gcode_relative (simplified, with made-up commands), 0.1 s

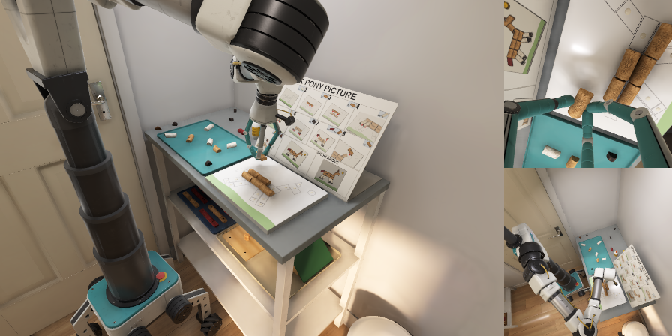R 409 -278 66, 6 21 -98, -96 29 0, 13, tips 0 -29 199, 4 1 200, -5 2 200. Base. Camera -180 -805 532, 61 57 -55, 68 -73 0

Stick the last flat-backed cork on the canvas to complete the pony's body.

G91 G1 X-8.2 Y-20.7 Z0.0 A0.0 B-0.4 C1.5 S0.0
